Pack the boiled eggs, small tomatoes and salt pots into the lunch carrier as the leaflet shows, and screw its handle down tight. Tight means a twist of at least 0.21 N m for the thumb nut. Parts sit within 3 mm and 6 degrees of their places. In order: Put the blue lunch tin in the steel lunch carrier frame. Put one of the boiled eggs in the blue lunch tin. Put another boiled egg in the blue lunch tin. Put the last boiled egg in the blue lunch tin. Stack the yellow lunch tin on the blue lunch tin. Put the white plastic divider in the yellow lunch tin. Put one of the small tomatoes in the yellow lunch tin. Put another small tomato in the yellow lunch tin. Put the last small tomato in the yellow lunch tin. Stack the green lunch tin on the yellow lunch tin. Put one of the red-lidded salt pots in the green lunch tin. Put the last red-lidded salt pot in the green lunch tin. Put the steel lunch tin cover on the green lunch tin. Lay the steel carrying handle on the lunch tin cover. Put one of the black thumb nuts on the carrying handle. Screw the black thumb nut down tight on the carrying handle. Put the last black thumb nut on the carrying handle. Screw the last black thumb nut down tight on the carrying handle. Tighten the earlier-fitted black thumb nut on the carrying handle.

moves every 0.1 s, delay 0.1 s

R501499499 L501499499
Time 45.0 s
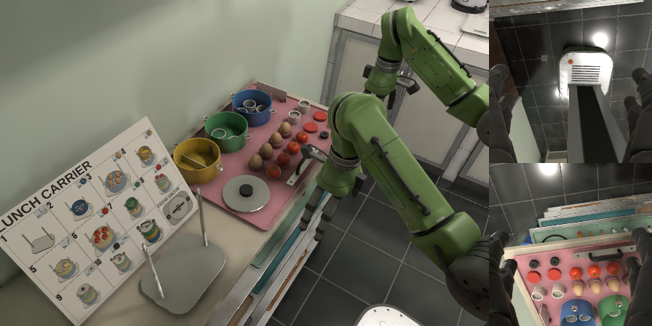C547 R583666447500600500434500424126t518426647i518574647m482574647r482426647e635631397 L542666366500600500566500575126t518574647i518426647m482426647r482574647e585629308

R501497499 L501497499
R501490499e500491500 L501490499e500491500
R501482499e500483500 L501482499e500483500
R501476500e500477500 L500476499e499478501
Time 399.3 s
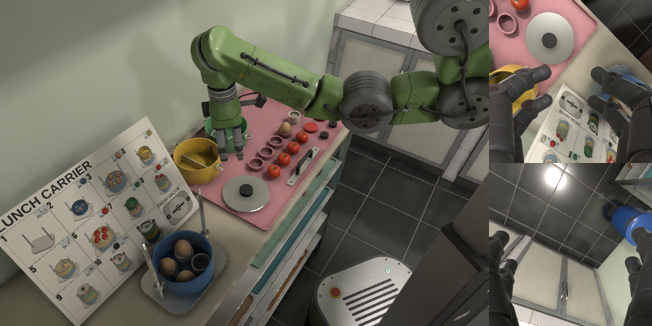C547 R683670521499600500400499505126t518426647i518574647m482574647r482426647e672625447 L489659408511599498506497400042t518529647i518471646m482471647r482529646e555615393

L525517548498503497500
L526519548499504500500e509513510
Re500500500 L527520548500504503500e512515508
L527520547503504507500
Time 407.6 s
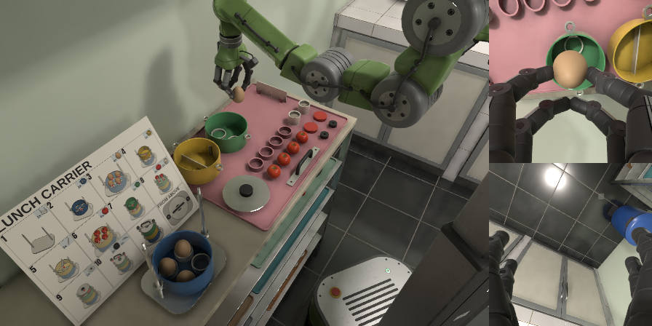C547 R684670521499600500400499505126t518426647i518574647m482574647r482426647e672624447 L485662473501600505429505430030t518522646i518476646m482494641r482506641e541616420

Re500503502 L473481473499518501500
L475484474499518500500
L478488473499519500500
L478486472500520501500
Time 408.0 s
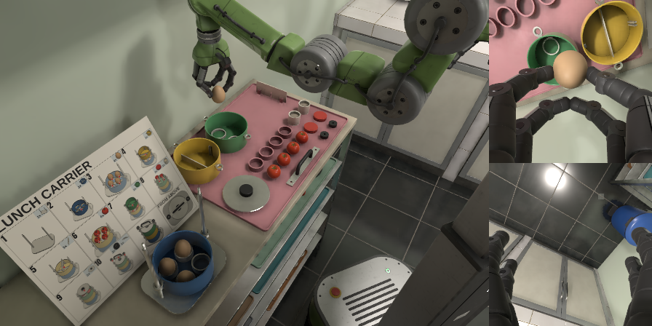C547 R684670521499600500400499505126t518426647i518574647m482574647r482426647e672625447 L473655462502600504413504451029t518522646i518476646m482494641r482506641e534608417

L481489470500519501500
L482492468500519500500
L483496465500519500500
L483498463500520500500
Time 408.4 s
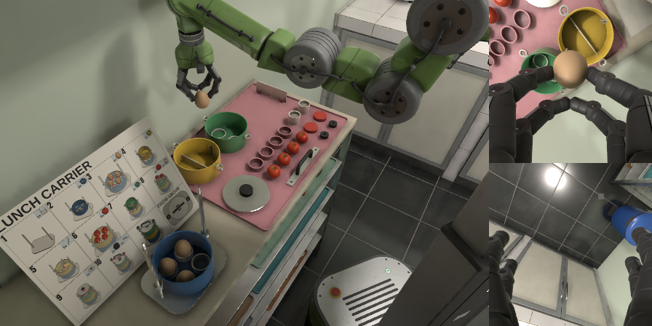C547 R683670521499600500400499505126t518426647i518574647m482574647r482426647e672625447 L465650450503600504403504477029t518522646i518476646m482494641r482506641e530603413

L484498463500520501500
L484498463500519501500
L486499462500519501500
L488499462499519500500
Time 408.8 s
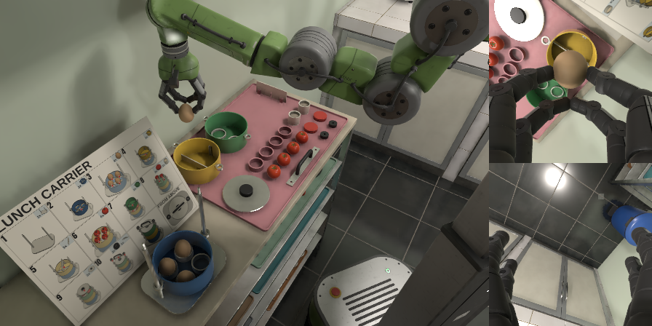C547 R683670521499600500400499505126t518426647i518574647m482574647r482426647e672625447 L457650435504600504400504505029t518522646i518476646m482494641r482506641e527600407

L490499463499519500500e494497487
L492499463500519501500e496502486
L495499463500519501500e498503486
L498499462500520500500e500499486
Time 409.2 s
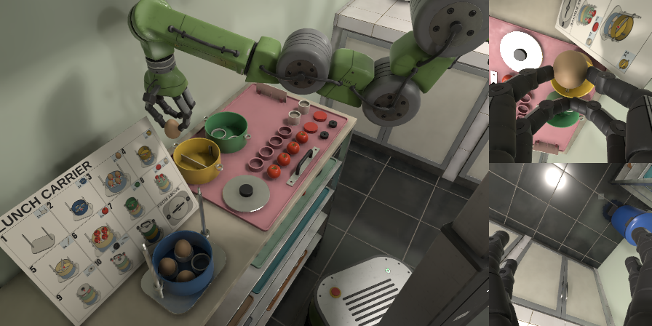C547 R683670521499600500400499505126t518426647i518574647m482574647r482426647e672626447 L453650420504600502405503532029t518522646i518476646m482494641r482506641e524598401

L501498463500520500500e502499486
L505499463500519500500e505502486
L508499463500519500500e509503486
L510498462500519500500e510503486
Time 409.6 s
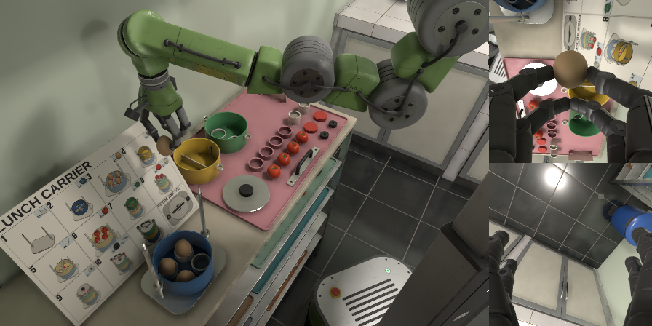C547 R683670521499600500400499505126t518426647i518574647m482574647r482426647e672625447 L453650404505600502418503557029t518522646i518476646m482494641r482506641e525599395

L512498462500519500500e512503486
L516499462499519500500e515505487
L519499463499519500500e517505488
L521499463500520500500e517507488
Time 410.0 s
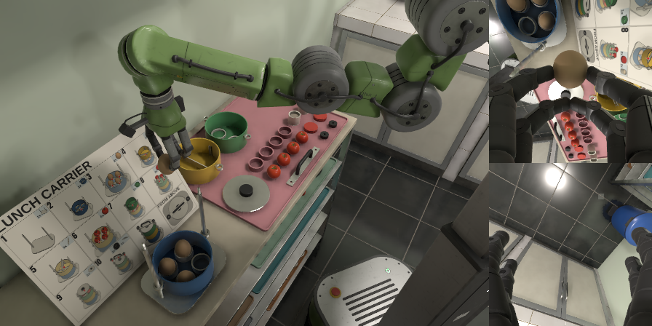C547 R683670521499600500400499505126t518426647i518574647m482574647r482426647e672625447 L457650388504600500437502578029t518522646i518476646m482494641r482506641e530600389

L521499463500520500500e516507488
Re500500500 L521501464500519499500e515509489
Re500498500 L520503465500519499500e513510490
L517508470500519499500
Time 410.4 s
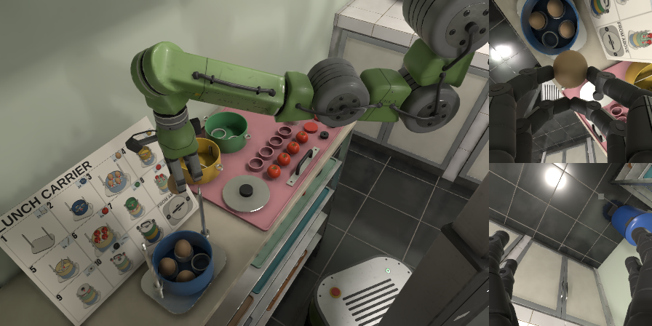C547 R683670521499600500400499505126t518426647i518574647m482574647r482426647e672625447 L466650373504600500461502592029t518522646i518476646m482494641r482506641e538604384

L514514475500517500500
L512528480499511500500
L510541485
L506552492
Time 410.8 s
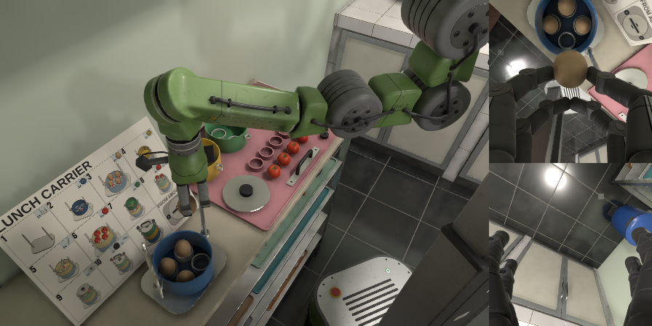C547 R683670521499600500400499505126t518426647i518574647m482574647r482426647e672625447 L471656363504600499483502599029t518522646i518476646m482494641r482506641e543608381

L502556497500499500500
L501553499
L501544499
L501526499
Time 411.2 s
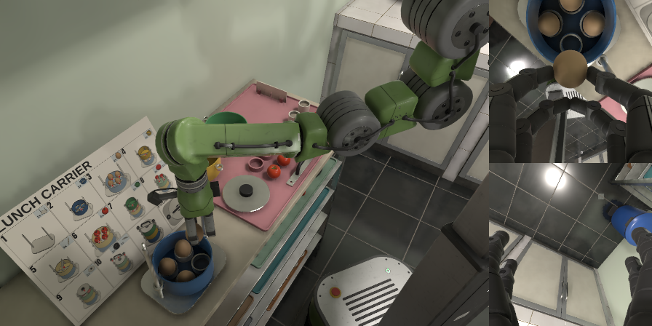C547 R683670521499600500400499505126t518426647i518574647m482574647r482426647e672625447 L473679361505600499483502599029t518522646i518476646m482494641r482506641e544620381

hold
hold
hold
hold
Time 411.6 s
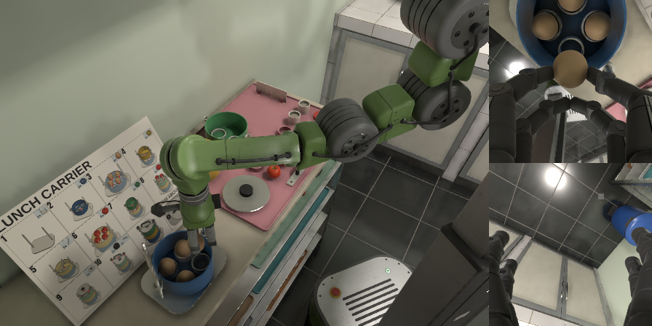C547 R683670521499600500400499505126t518426647i518574647m482574647r482426647e672625447 L473685361505600498483502599029t518522646i518476646m482494641r482506641e545623381

L500507499
L500514499
L501512499
L501504499
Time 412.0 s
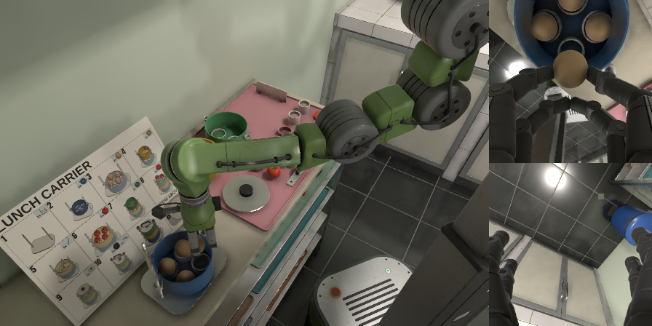C547 R683670521499600500400499505126t518426647i518574647m482574647r482426647e672625447 L473688361505600498483503599029t518522646i518476646m482494641r482506641e545624381

hold
hold
hold
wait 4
L502499500t500486495i500521493m500504499r500496499
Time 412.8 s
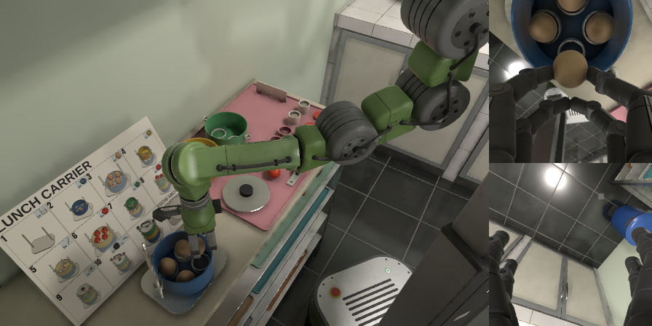C547 R683670521499600500400499505126t518426647i518574647m482574647r482426647e672625447 L473689360504600498483502599029t518522646i518476646m482494641r482506641e545624381

L502500500t500487496i500519494m500501500r500498500
L503506500501500501500t500489497i500517495m500500501r500500501
L504513499t500490497i500516496m500499501r500501501
L504517499i500514496m500498501r500501501
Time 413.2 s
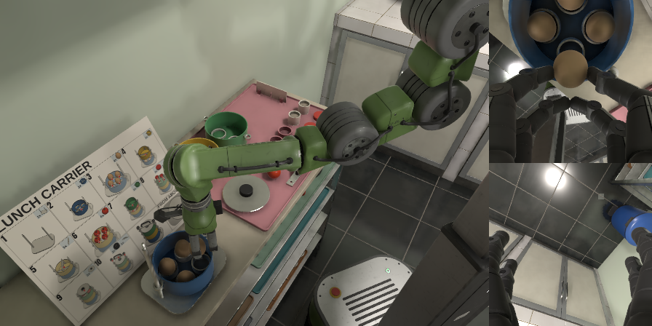C547 R683670521499600500400499505126t518426647i518574647m482574647r482426647e672625447 L474691361504600499483502599030t518522647i518477646m482493642r482507642e545625381

L502517500t500490497r500502500
L501518501i500513496m500498500
L501519501t500491497r500502500
L501516500
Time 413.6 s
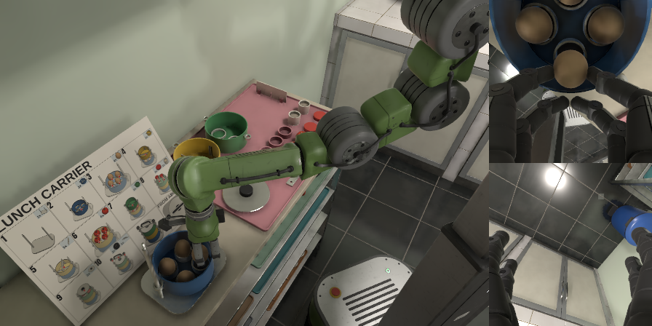C547 R683670521499600500400499505126t518426647i518574647m482574647r482426647e672625447 L474699361504600499483502599030t518523647i518476646m482491643r482509643e546628381

L502511500m500499501
L502505499i500512497
Lr500501501
hold
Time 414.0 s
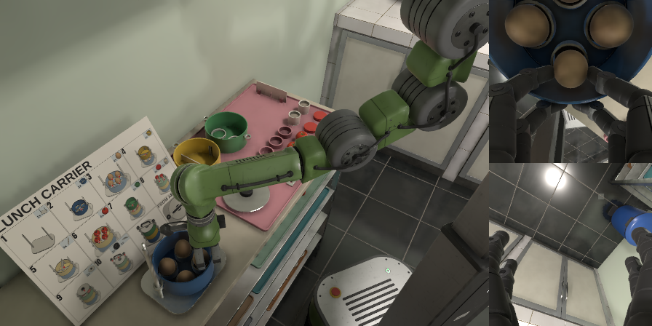C547 R683670521499600500400499505126t518426647i518574647m482574647r482426647e672625447 L474703361504600499483502599030t518523647i518476647m482490644r482509643e546629381

L501500500
hold
L500501499
L499502498500500501500
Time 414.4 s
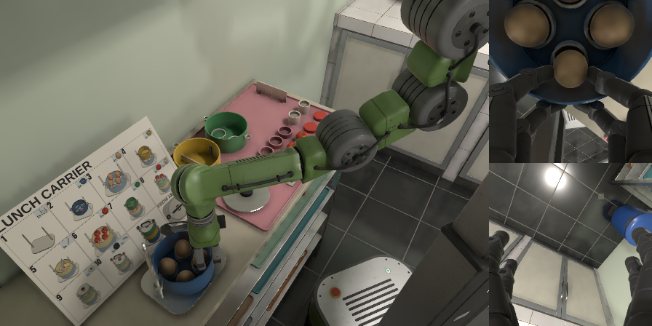C547 R683670521499600500400499505126t518426647i518574647m482574647r482426647e672625447 L474704361504600499483502599030t518522647i518476647m482490644r482511644e546630381

L499503498
L500503498
L501502499
L501502499
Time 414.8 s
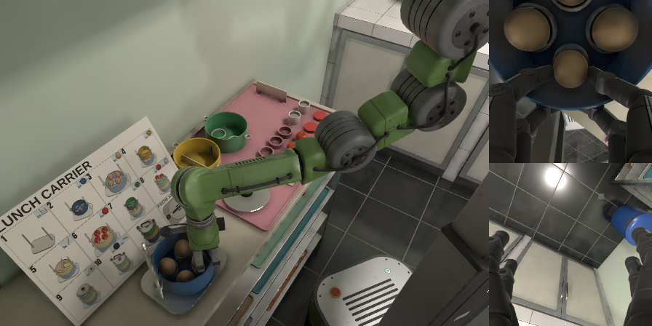C547 R683670521499600500400499505126t518426647i518574647m482574647r482426647e672625447 L474705360503600499483501599030t518522647i518476647m482490644r482511644e546630381

hold
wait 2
L501498500
hold
hold
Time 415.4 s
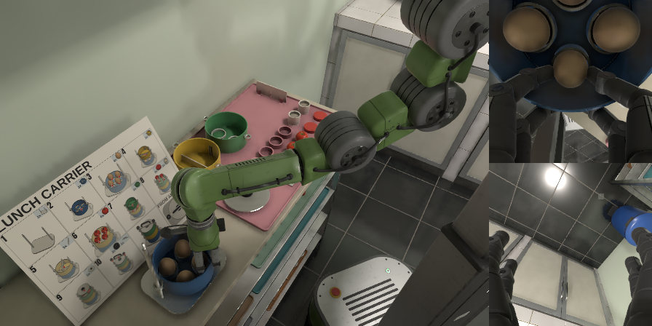C547 R683670521499600500400499505126t518426647i518574647m482574647r482426647e672625447 L474706360503600499483501599030t518522647i518476647m482490644r482511644e546630381

hold
hold
L502499500
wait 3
L501498499
L501496499
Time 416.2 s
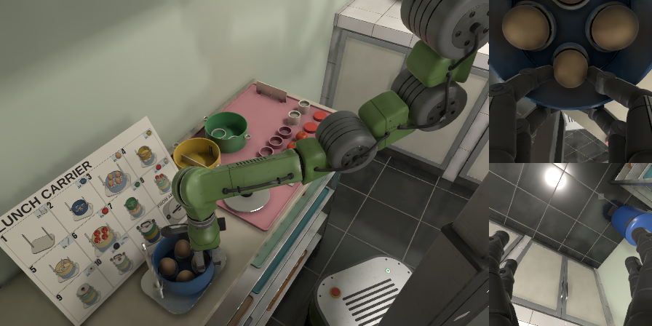C547 R683670521499600500400499505126t518426647i518574647m482574647r482426647e672625447 L474705361503600499483501599030t518522647i518476647m482490644r482511644e546630381

L501497499
L500500499
L500502499
L500501500
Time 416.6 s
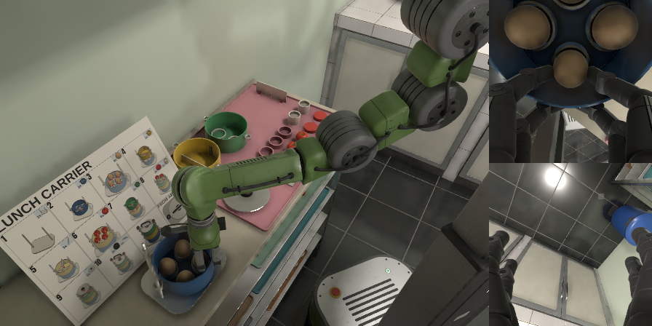C547 R683670521499600500400499505126t518426647i518574647m482574647r482426647e672625447 L474705360503600499483501599030t518522647i518476647m482490644r482511644e546630381

hold
hold
Lt500492498i500513496
hold
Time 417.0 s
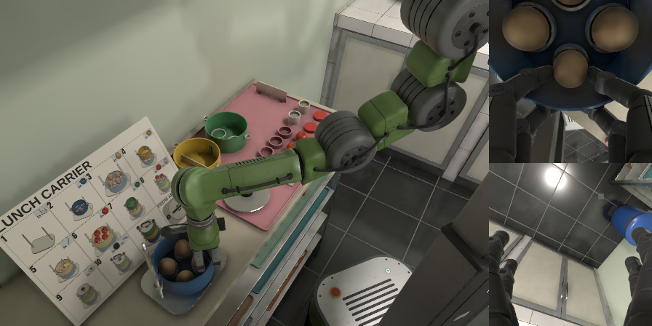C547 R683670521499600500400499505126t518426647i518574647m482574647r482426647e672625447 L474705361503600499483501599030t518522647i518476647m482490644r482511644e546630381

L501500499
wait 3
L501499499
L501499498
hold
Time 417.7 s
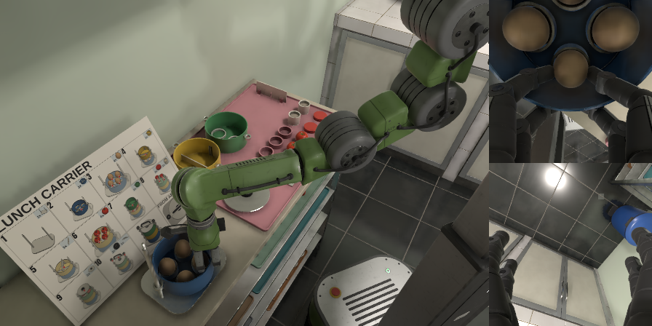C547 R683670521499600500400499505126t518426647i518574647m482574647r482426647e672625447 L474706360503600499483501599031t518523647i518476647m482490644r482511644e546630381

hold
hold
L500499500
hold
L501499501
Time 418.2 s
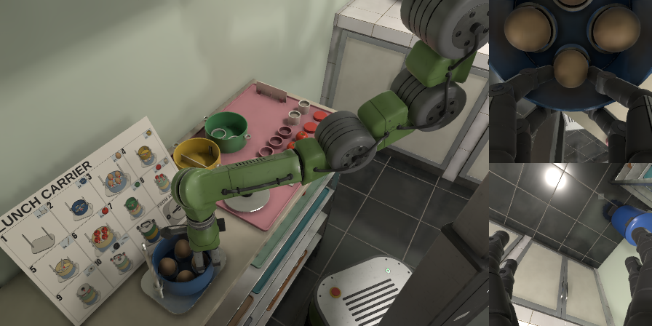C547 R683670521499600500400499505126t518426647i518574647m482574647r482426647e672625447 L474706360503600499483501599031t518523647i518476647m482490644r482511644e546630381

hold
hold
hold
L501499498
hold
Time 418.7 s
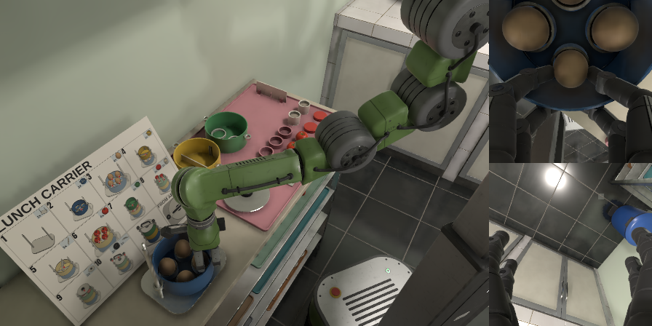C547 R683670521499600500400499505126t518426647i518574647m482574647r482426647e672625447 L474706361503600499483501599031t518523647i518476647m482490644r482511644e546630381

hold
hold
L501499499501500500500
L501499499503500500500
hold
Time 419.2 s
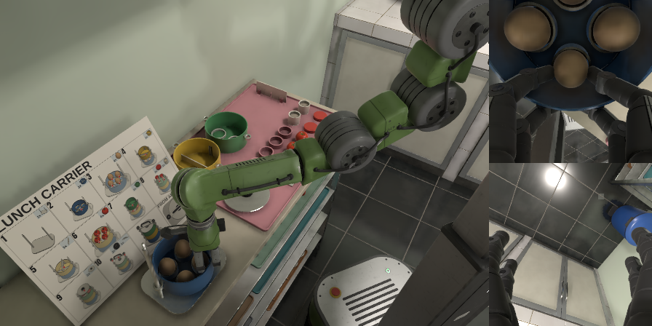C547 R683670521499600500400499505126t518426647i518574647m482574647r482426647e672625447 L474705360503600500483501599031t518523647i518476647m482490644r482511644e546630381

hold
hold
Lt500496499i500506499
Lt500501500i500501500
Li500499500m500499500r500501500
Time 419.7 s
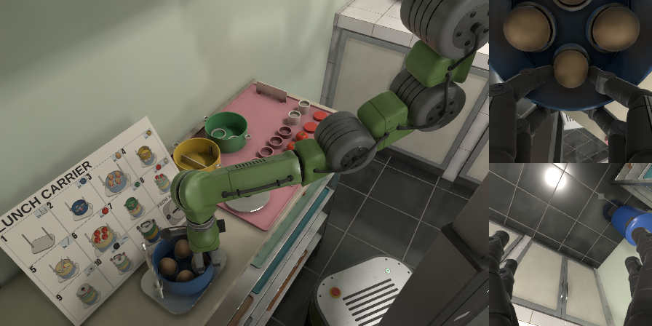C547 R683670521499600500400499505126t518426647i518574647m482574647r482426647e672625447 L474705360503600502483499599031t518523647i518476647m482490644r482511644e545630380

Lt500501500i500498500m500498500r500502500
Lt500502500i500498500m500497500r500503500
Li500497499m500496500r500504500
Lt500503499i500496499
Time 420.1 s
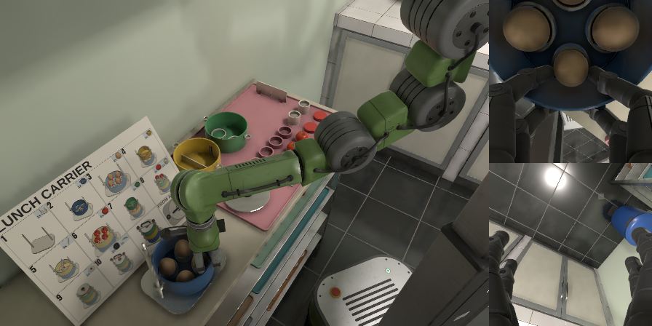C547 R683670521499600500400499505126t518426647i518574647m482574647r482426647e672625447 L474705360503600502483499599035t518526647i518475647m482488644r482513644e545630380

L501500499t500500499
Li500496500
Lt500499500i500496501
Li500496501
Li500495501
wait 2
L502493498
